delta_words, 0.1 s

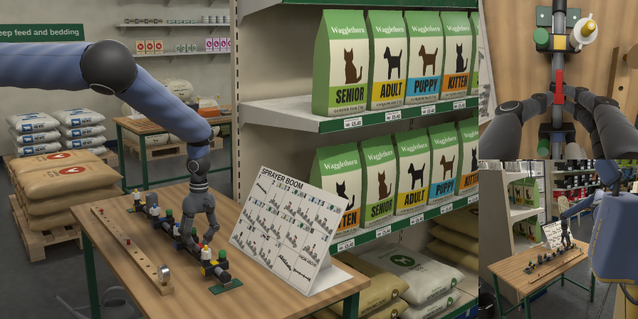R -138 658 1304, -2 100 -7, -86 -5 -50, 12, tips 0 -18 176, 15 16 178, -15 18 177. Base. Camera 1584, 0 28 96, 100 1 0

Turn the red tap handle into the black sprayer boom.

R down 4 close 12t500515494i500487494m500490496
